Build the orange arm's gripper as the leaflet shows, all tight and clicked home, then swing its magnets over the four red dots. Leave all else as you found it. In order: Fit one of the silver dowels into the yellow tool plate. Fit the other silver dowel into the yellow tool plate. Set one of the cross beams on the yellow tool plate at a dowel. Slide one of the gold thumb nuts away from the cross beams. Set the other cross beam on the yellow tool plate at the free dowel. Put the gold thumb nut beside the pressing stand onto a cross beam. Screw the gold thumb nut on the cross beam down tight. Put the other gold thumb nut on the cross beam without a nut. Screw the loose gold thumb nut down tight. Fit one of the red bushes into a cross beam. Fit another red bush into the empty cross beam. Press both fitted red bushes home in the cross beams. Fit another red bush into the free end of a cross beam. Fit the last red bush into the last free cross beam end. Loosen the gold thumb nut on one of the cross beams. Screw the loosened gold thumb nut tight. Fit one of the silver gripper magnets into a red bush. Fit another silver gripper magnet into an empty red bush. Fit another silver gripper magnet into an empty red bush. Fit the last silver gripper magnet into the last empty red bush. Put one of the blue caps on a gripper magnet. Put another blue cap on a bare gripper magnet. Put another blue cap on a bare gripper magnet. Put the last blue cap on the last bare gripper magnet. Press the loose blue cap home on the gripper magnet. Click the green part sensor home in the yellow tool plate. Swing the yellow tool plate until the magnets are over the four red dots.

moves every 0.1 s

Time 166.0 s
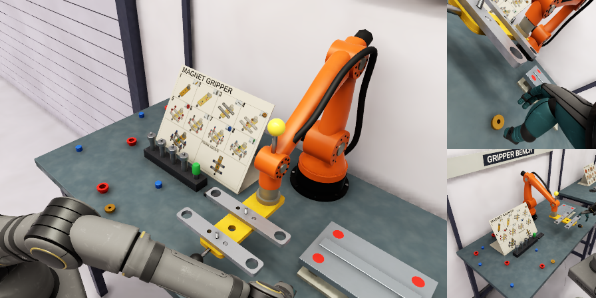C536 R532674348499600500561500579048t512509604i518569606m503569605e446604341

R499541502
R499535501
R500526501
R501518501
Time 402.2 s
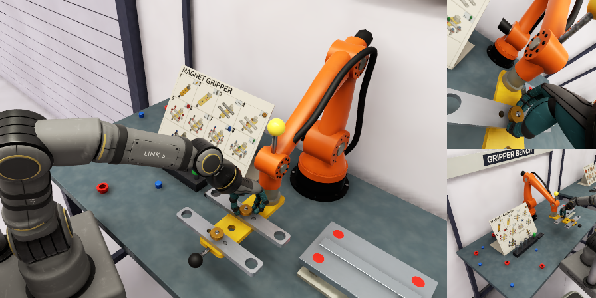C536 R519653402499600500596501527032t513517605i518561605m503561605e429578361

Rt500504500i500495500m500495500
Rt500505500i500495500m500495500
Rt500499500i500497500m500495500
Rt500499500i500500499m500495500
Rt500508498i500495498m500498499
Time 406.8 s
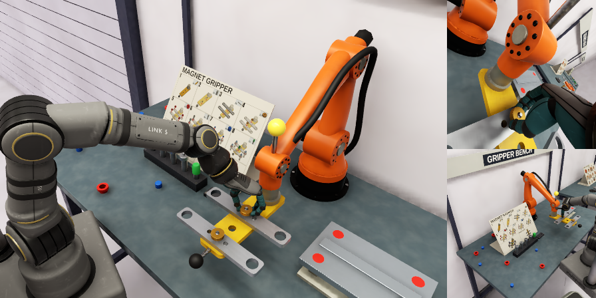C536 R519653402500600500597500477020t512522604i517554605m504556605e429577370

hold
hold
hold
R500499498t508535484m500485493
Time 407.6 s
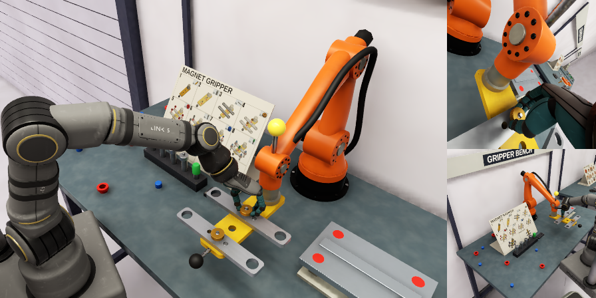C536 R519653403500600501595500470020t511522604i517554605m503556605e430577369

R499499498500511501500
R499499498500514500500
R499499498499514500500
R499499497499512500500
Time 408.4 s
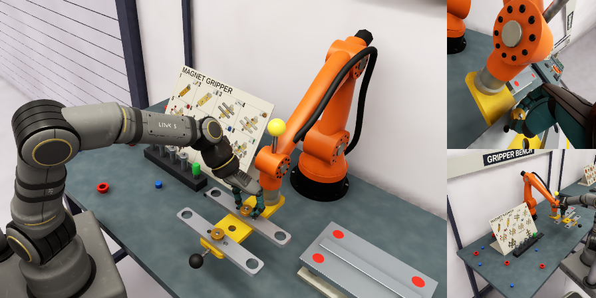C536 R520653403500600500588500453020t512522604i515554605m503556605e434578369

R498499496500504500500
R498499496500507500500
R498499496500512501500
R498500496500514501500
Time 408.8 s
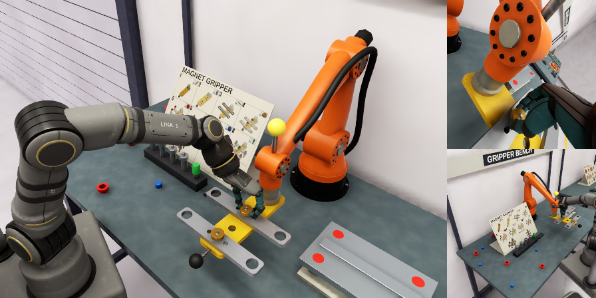C536 R520653403500600501586500449020t512522604i515554605m503556605e436579369

R498500496500514501500
R498500496499512500500
R497500496499509500500
hold
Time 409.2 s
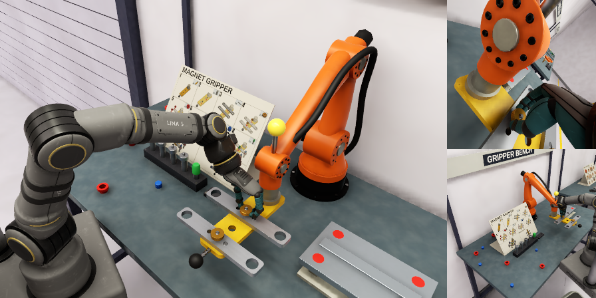C536 R520653403500600500579500438021t511522604i515554605m503556605e439580369

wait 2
Rt508527490i501484494m500488495
Rt503510498i501494499m500496499
Rt500499500i500501500m500501500
Rt500499500i499502500
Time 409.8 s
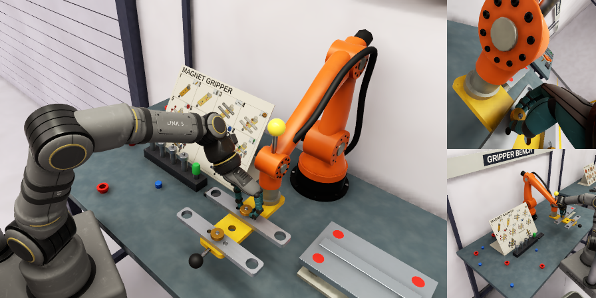C536 R520653403500600500578500437023t511521604i517555605m503557606e439580369

Rt500498500i499502500m500501500
Rt500499500i499501500m500502500
Rt500494500i499504500m500506500
Rt501490500i500512500m500511500
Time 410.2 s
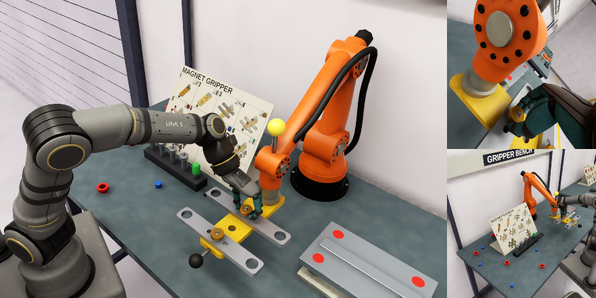C536 R519653402500600500577500436028t511518604i516558605m503560605e439580369

Ri501513500
Rt501495500i502508500m500506500
Rt501498500i502502500
Rt501500500i501499500
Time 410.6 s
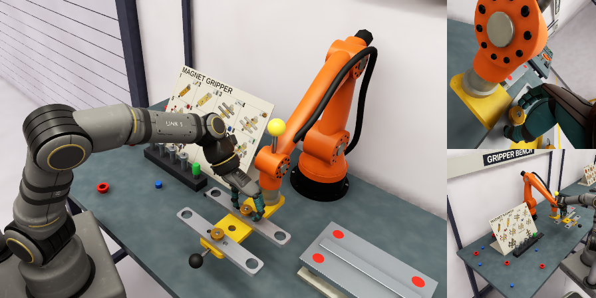C536 R519653402500600500577500436047t512510604i517569606m503569606e439580369

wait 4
Rt500501500i500499500m500499500
hold
hold
hold
R501499500500495500500
R501499500500486500500e486494502
R501499500500472500500
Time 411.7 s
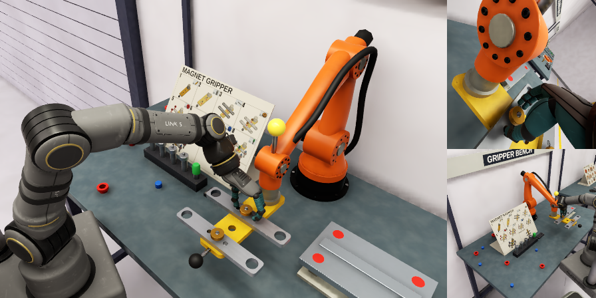C536 R519653402500600500580500440045t512511604i518568606m503568606e438580369

R500500500501458501500
R499500500501448501500
R500500500501443501500
R501500500500447499500e488498487
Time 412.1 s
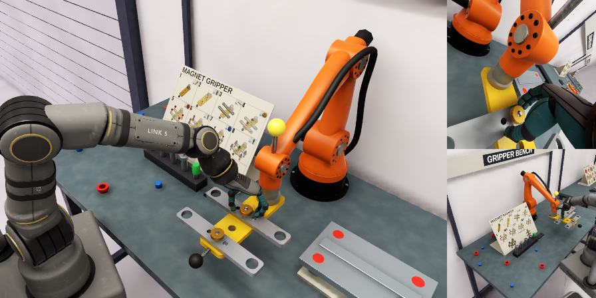C536 R518653402498600500599502489045t512511604i518568606m503568606e428576369

R502499499500456498500
R502499499501470498500
R502498499501483499500
hold
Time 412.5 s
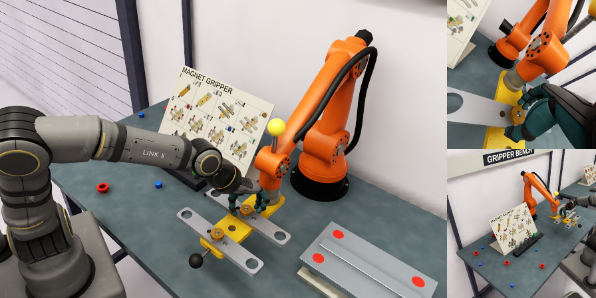C536 R519653402500600500595500530045t512511604i518568606m503568605e428577361

hold
hold
hold
Rt500505500i500495500m500495500
hold
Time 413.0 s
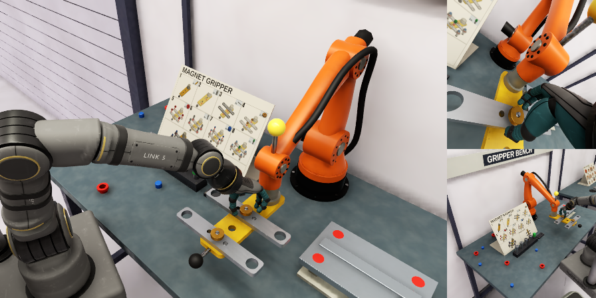C536 R519652402500600500595500532045t512511604i518568606m503568605e429578360

Ri500495500m500495500
Rt500504500i500494500m500495500
Rt500504500i500494500m500495500
Rt500504500i500494500m500494500
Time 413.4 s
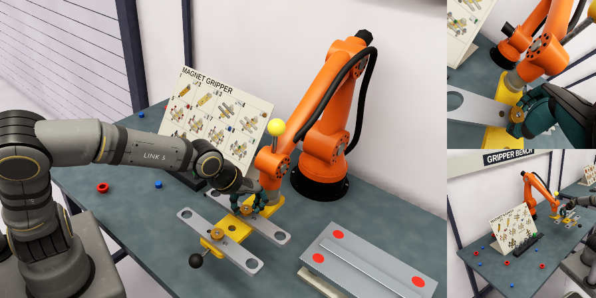C536 R519652402500600500595500532033t513516605i518561606m503561606e429578360

Rt500504500i500494500m500494500
Rt500504500i500494500m500494500
Rt500505500i500493500m500494500
R500501499t500505500i500493500m500494500
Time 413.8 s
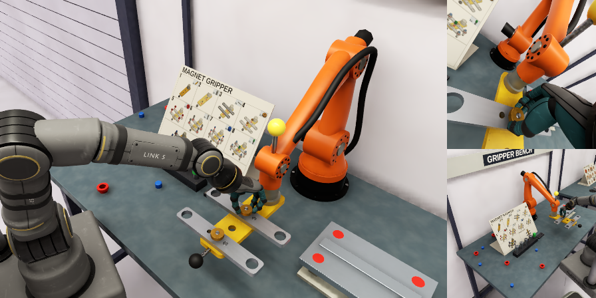C536 R519652402500600500595500532022t513520605i518554606m503555606e429578360

Rt500506500i499492499m500493499
Rt500506500i499492499m500492499
Rt500507499i499491499m501492498
Rt500509499i500497499m501496498
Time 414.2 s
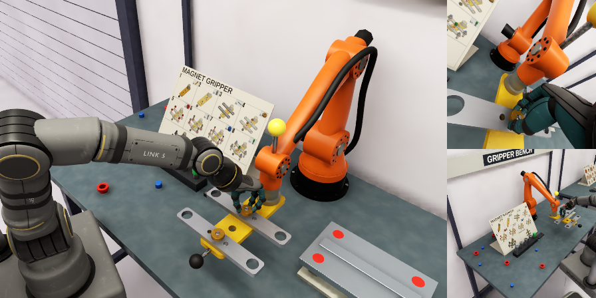C536 R519652403500600500595500532018t512521605i518550606m503553607e429578360

Rt501513497i499492497m501493497
Rt503526491i498483492m500488495
Rt505537482i497474487m500483493
Rt506539480i498473486m500482492
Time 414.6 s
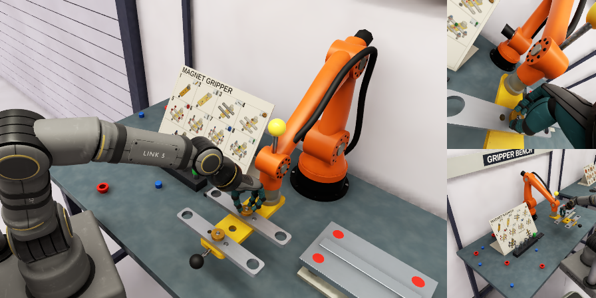C536 R519651403500600500595499532014t511524605i517548606m503553606e428578360

Rm501483492
hold
Rt505518490i499491494m503489496
Rt504501501i500496498
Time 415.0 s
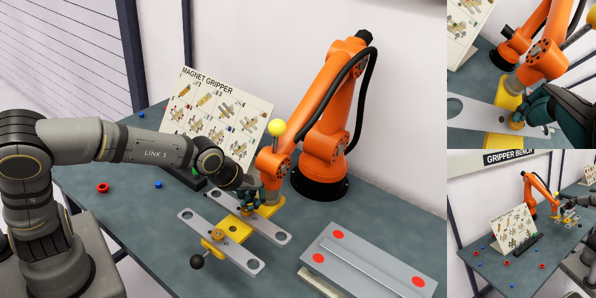C536 R519651403501600500595499532000t512558589i516528596m503541599e429578360

Rt503495505
Rt503497504i500496499m500499502
R500504500500502501500t504501501i500495499m500500503
R501503500500505500500t505502499i500495498
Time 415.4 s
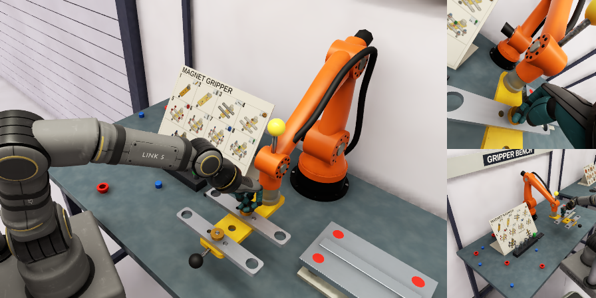C536 R518652402500600500595500532000t511557592i516526596m504534597e428578360

R501504500500509500500t505503498i499495498m500500503
R500504500500513500500m500501503
R500504500500513501500
R499503500500512501500t504502500m500501503
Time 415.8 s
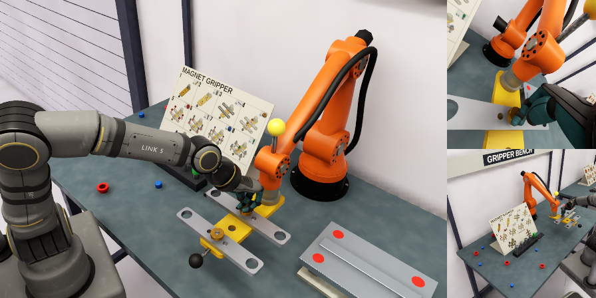C536 R519652402500600500598500520000t512559590i516521595m504530597e427576366

R499503500500508500500
hold
Rt503500502i500501501m499503503
Rt503499503i500502501
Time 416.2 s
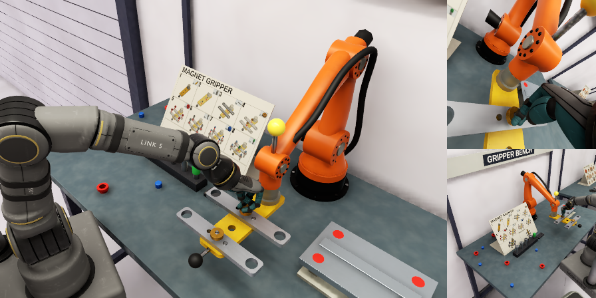C536 R519651401500600500599500513000t511559591i516522595m505531598e426576368

Rt503498503i500502501m499502502
Rt503496504i500505503m499504503
Rt504505497i499500500m500500501
R498505502500501501500
R499505502500503501500t505506496i500497498
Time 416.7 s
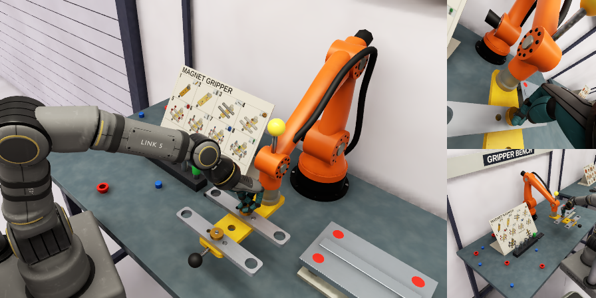C536 R519651401500600500599500513000t511561590i515521594m505530598e426576368

R499504502500506501500t504502499i500499500
R499504502500510500500t502490508i501509506m499505504
R498504502500513500500t503500502i500501501m499502501
R498504502500513500500t502490508i500508505m499506504
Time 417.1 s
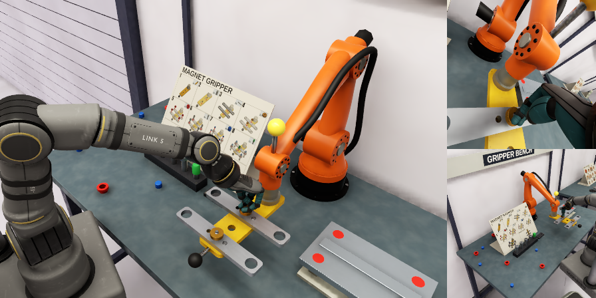C536 R519651401499600500600501504000t511557593i516524596m505530598e426576369

R499504502501511500500t503495504i501505503m499505503
R499503501501507500500t505506496i499498498m500501501
Rt505510493
hold
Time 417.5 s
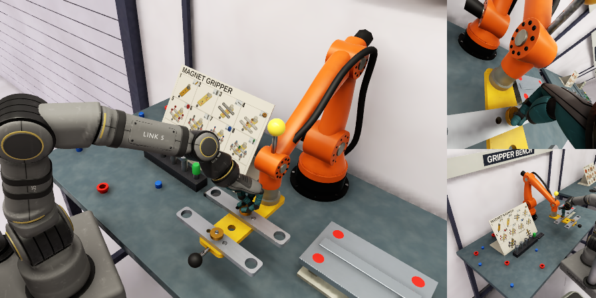C536 R519651401499600500600501494000t512561590i516520593m505530598e426576370

Rt504504498i499501501m499501502
Rt503500501i499503503
R499504503
R499504503500502500500i499502502
